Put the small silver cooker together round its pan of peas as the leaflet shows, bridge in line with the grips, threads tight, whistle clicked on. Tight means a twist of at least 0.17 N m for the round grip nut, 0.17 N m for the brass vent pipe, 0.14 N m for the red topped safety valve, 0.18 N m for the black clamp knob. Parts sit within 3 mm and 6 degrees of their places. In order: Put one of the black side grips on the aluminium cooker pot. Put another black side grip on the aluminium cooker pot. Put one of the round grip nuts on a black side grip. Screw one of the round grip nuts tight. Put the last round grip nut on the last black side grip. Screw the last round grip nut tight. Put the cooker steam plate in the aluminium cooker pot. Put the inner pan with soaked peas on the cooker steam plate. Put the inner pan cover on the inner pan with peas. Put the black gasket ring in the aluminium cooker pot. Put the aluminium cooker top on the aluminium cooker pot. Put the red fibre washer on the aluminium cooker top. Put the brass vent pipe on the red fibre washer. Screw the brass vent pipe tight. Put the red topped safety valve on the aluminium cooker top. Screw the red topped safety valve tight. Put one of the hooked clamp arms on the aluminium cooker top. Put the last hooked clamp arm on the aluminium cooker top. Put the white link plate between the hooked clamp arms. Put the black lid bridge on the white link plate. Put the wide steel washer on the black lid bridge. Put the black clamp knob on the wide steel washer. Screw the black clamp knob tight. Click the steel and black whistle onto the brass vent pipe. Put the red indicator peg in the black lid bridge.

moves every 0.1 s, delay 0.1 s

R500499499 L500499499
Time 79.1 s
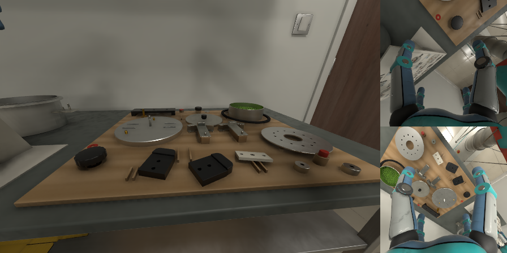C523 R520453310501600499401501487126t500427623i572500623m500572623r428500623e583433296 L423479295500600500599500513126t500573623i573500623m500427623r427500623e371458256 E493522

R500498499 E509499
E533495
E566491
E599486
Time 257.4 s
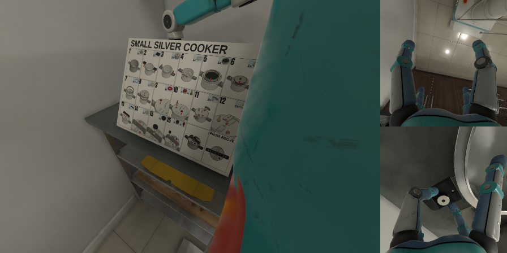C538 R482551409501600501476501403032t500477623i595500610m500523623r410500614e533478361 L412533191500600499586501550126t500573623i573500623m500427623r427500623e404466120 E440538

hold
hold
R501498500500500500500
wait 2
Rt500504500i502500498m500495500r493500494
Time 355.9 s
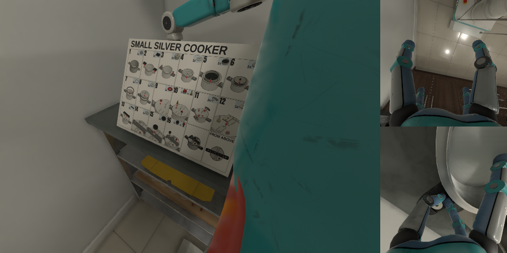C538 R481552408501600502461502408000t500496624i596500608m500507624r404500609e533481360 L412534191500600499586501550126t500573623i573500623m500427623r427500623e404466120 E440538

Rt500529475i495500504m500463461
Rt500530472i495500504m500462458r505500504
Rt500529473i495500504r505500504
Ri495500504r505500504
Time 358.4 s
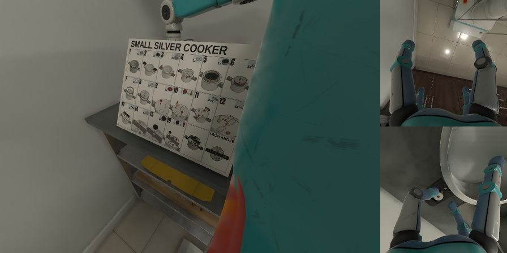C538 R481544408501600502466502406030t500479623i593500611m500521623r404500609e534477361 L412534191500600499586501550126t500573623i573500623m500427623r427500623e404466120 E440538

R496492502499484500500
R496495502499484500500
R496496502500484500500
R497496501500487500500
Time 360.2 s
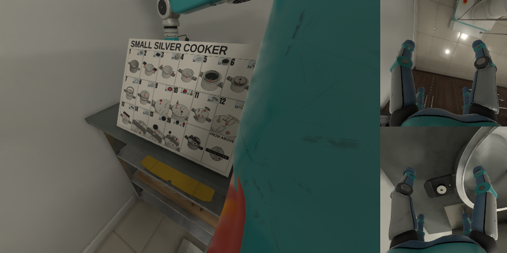C538 R478541410501600501500501400126t500428623i574500623m500571624r426500623e530477360 L412534191500600499586501550126t500573623i573500623m500427623r427500623e404466120 E440538

R500498500500487500500t500513500i487500500m500488500r513500500
R501499500500476500500
R501499499500482500500t500510500i489500500m500489500r511500500
Rt500506500i489500500m500489500r511500500
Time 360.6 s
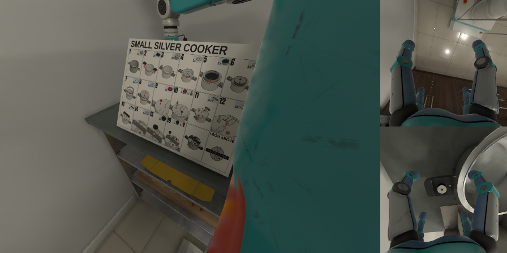C538 R478541410501600501522501403109t500439623i561500623m500561624r438500623e530477360 L412534191500600499586501550126t500573623i573500623m500427623r427500623e404466120 E440538

R501498500500499500500t500505500i488500500m500489500r511500500
Rt500505500i489500500m500489500r511500500
Rt500505500i489500500m500489500r511500500
Rt500507500i488500500m500489500r511500500
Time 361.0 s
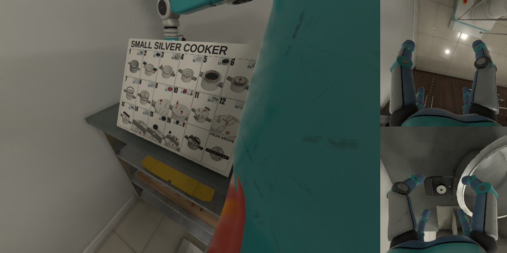C538 R478541410501600501525501403092t500445623i550500623m500550624r449500623e530477360 L412534191500600499586501550126t500573623i573500623m500427623r427500623e404466120 E440538

Rt500508500i488500500m500488500r512500500
Rt500509500i488500500m500488500r512500500
Rt500509500i488500500m500488500r512500500
Rt500511500i488500500m500487500r513500500
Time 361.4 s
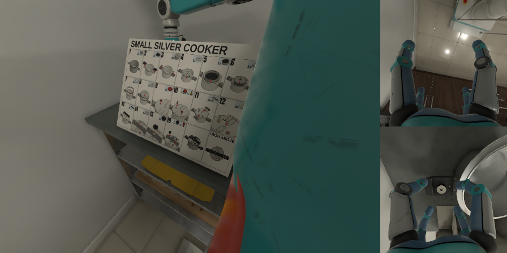C538 R478541410501600501525501403070t500454623i537500623m500537624r462500624e530477360 L412534191500600499586501550126t500573623i573500623m500427623r427500623e404466120 E440538

Rt500512500i494500500m500494500r506500500
Rt500512500i494500500m500494500r506500500
Rt500507499i498500499m500497499r503500499
Rt500509497i483500494m500484494r517500494
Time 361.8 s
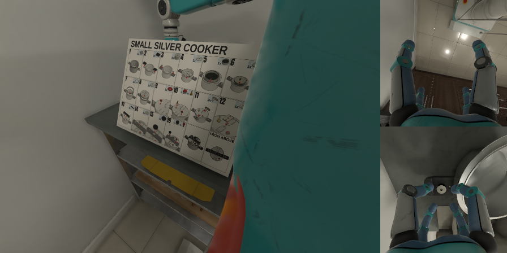C538 R478541410501600501524501403047t500468623i527500623m500527624r472500624e530477360 L412534191500600499586501550126t500573623i573500623m500427623r427500623e404466120 E440538

Rt500504500i499500500m500499500r502500500
R500499500t500503501i498500501m500498501r502500501
R500501500500498500500t500502501
R499503500500496500500t500504501
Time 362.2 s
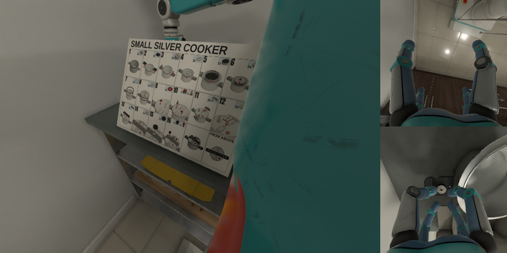C538 R478542410501600501524501403034t500474623i521500622m500521622r479500622e530477360 L412534191500600499586501550126t500573623i573500623m500427623r427500623e404466120 E440538

R498506500500495501500t500506498i492500497m500491497r509500497
R498507501500494501500t500510496i484500493m500485493r516500493
R499507501500494500500t500501500i501500500m500501500r499500500
R499507501500496500500
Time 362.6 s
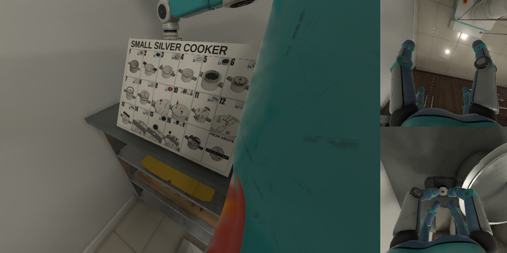C538 R477545410500600501531501405021t500481622i516500621m500515621r485500621e528479360 L412534191500600499586501550126t500573623i573500623m500427623r427500623e404466120 E440538

R500508502500497500500
R500507501
R501505500
R501503500
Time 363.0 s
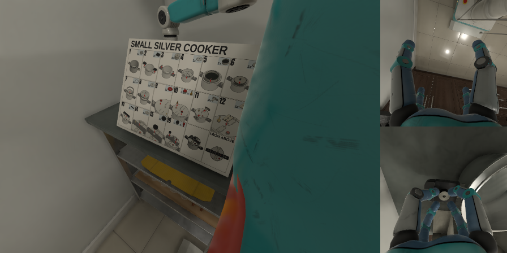C538 R477548411500600501536501407028t500479623i521500623m500520623r479500623e526482359 L412534191500600499586501550126t500573623i573500623m500427623r427500623e404466120 E440538

hold
hold
R501498499
hold
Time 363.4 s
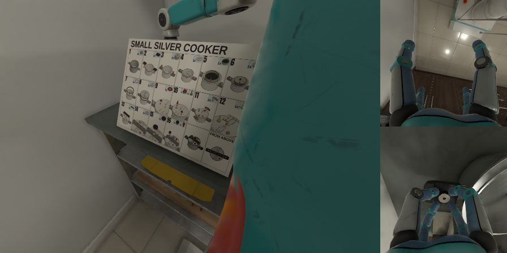C538 R477550411500600501536501407028t500479623i521500623m500521623r479500623e525482359 L412534191500600499586501550126t500573623i573500623m500427623r427500623e404466120 E440538

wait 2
R500499499
R500500497
R500501497
R501501498
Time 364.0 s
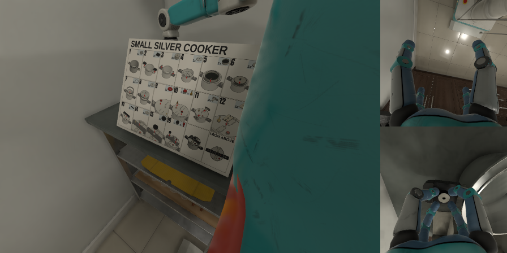C538 R477550410500600501536501407028t500479623i521500623m500521623r479500623e526482359 L412534191500600499586501550126t500573623i573500623m500427623r427500623e404466120 E440538

R501502499
R501502499
hold
hold
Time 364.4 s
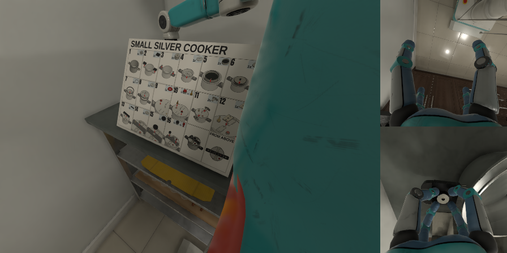C538 R477552410500600501536501407028t500479623i521500623m500521623r479500623e526483359 L412534191500600499586501550126t500573623i573500623m500427623r427500623e404466120 E440538

R501499500
hold
hold
R499499500
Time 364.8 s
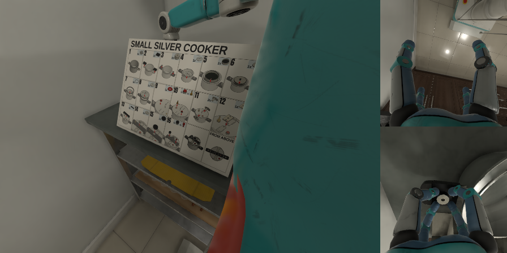C538 R477552410500600501536501407028t500479623i521500623m500521623r479500623e526483359 L412534191500600499586501550126t500573623i573500623m500427623r427500623e404466120 E440538

hold
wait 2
Rt500504500i496500500m500496500r504500500
hold
Rt500505500m500495500r505500500
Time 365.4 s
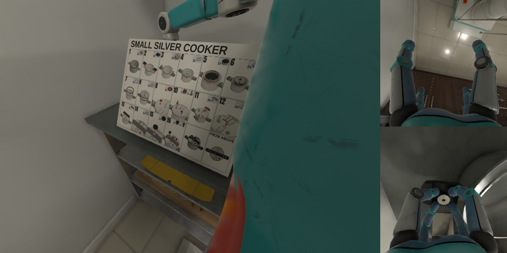C538 R477552410500600501536501407027t500480623i521500623m500520623r479500623e526483359 L412534191500600499586501550126t500573623i573500623m500427623r427500623e404466120 E440538

Rt500501500i496500500m500495500r505500500
Rt500499500i501500500m500495500r505500500
Rt500501500i499500500m500499500r501500500
Rt500511495i487500493m500487493r513500493
Rt500519490i476500486m500478486r522500486
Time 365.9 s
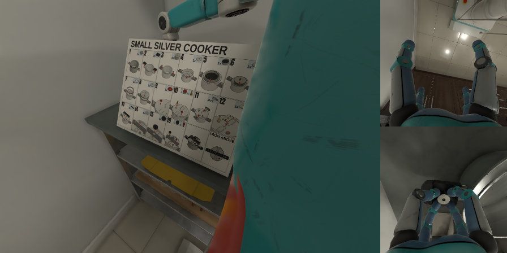C538 R477552410500600501536501407022t500481624i519500623m500516624r484500624e526483359 L412534191500600499586501550126t500573623i573500623m500427623r427500623e404466120 E440538

Rt500519490i475500486m500476485r524500485
R501498500500501500500t500518489i475500485m500475484r524500484
R501498499500503500500t500520488i473500483m500473481r526500482
R501498500500504500500t500522486i470500480m500470478r529500479
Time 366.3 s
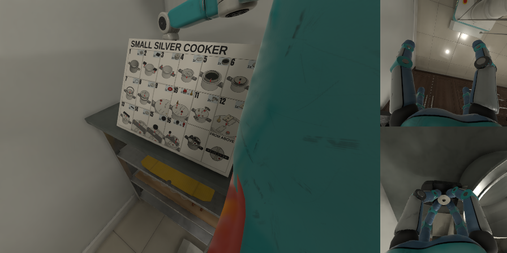C538 R477552410500600501535501406018t500484623i516500622m500515623r486500622e526484359 L412534191500600499586501550126t500573623i573500623m500427623r427500623e404466120 E440538

R501498500500504500500t500523485i469500478m500469477r530500478
R501498500500504500500i470500479
R501497500500504500500e500496501
R501497500500505500500
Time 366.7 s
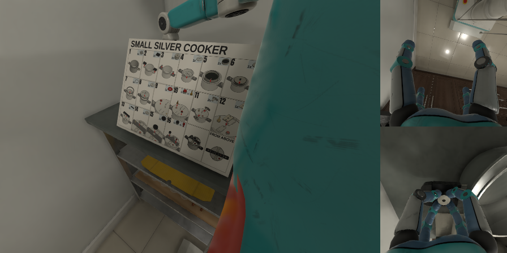C538 R477553410500600501529501404017t500485622i516500622m500515622r486500622e526484359 L412534191500600499586501550126t500573623i573500623m500427623r427500623e404466120 E440538

R501497499500505500500
R501497499500504500500
R500498499500504500500
R500497499500504500500
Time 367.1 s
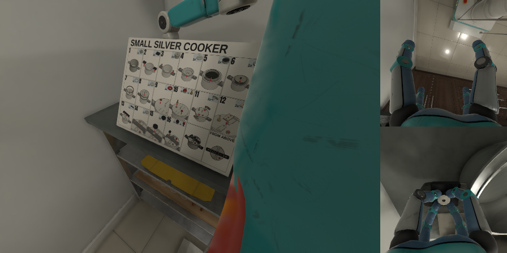C538 R478550411500600501523501403017t500485622i516500622m500514622r486500622e527481360 L414531191500600499586501551126t500573623i573500623m500427623r427500623e406464120 E440538

R500497499500503500500
R500497499500502500500
R501497499500502500500
R501497499500502501500
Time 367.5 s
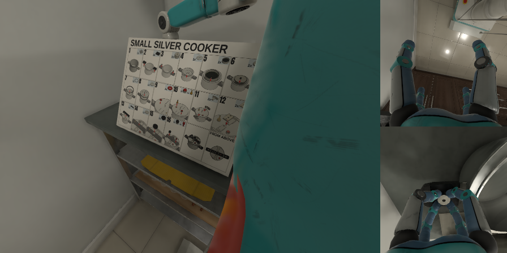C538 R478550411501600501519501402017t500485622i516500622m500514622r486500622e527481360 L414532191500600499586501551126t500573623i573500623m500427623r427500623e406464120 E440538

R501497499500502501500
R501497499500502500500
R501497499500502500500
R501497499500502500500
